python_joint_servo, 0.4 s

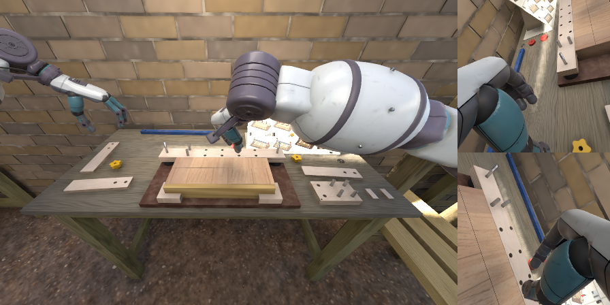R joints 125 30 -77 124 53 -87 42, 669 62 153, 30 -21 -93, 73 68 8, 10, tips 22 36 153, 23 80 155, 9 54 92. L joints 107 78 -51 90 111 -82 -42, 691 529 176, 1 0 -100, -57 82 0, 68, tips 21 -14 153, 29 -102 155, 6 -102 155. Torso joints 284. Camera 263 13 427, 79 12 -60, 15 -99 0
right.servo_j([2.177, 0.523, -1.337, 2.163, 0.917, -1.517, 0.726])
right.gripper.move(0.010)
right.move_thumb(0.022, 0.036, 0.153)
right.move_index(0.023, 0.080, 0.155)
right.move_middle(0.009, 0.054, 0.092)
left.servo_j([1.865, 1.365, -0.899, 1.578, 1.941, -1.434, -0.737])
left.gripper.move(0.068)
left.move_thumb(0.021, -0.014, 0.153)
left.move_index(0.029, -0.102, 0.155)
left.move_middle(0.006, -0.102, 0.155)
torso.move(0.284)

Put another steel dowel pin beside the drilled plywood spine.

right.servo_j([2.154, 0.716, -1.306, 2.237, 0.964, -1.451, 0.632])
left.servo_j([1.866, 1.365, -0.899, 1.579, 1.939, -1.435, -0.736])
left.move_thumb(0.021, -0.013, 0.153)
